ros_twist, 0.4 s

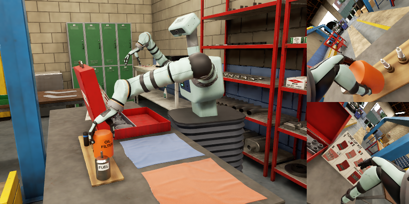R 349 -438 336, 0 0 -100, 100 0 0, 81, tips 13 -10 103, 18 89 104, 3 90 105. L 559 423 117, 0 0 -100, -93 -36 0, 70, tips 13 -1 104, 18 -86 105, 3 -80 105. Base. Camera 518 1314 448, -17 -96 -22, -98 18 -3

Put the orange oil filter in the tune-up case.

right_twist: {linear: {x: -0.001, y: 0.000, z: 0.000}, angular: {x: 0.00, y: 0.00, z: 0.00}}
right_gripper: {position: 0.081}
right_thumb: {thumb_x: 0.000, thumb_y: 0.000, thumb_z: 0.000}
right_index: {index_x: 0.000, index_y: 0.000, index_z: 0.000}
right_middle: {middle_x: 0.000, middle_y: 0.000, middle_z: 0.000}
left_twist: {linear: {x: -0.107, y: -0.080, z: 0.065}, angular: {x: -0.02, y: 0.00, z: -0.12}}
left_gripper: {position: 0.055}
left_thumb: {thumb_x: 0.000, thumb_y: 0.000, thumb_z: 0.000}
left_index: {index_x: 0.000, index_y: 0.000, index_z: 0.000}
left_middle: {middle_x: 0.000, middle_y: 0.000, middle_z: 0.000}
cmd_vel: {linear: {x: 0.000, y: 0.000}, angular: {z: 0.000}}
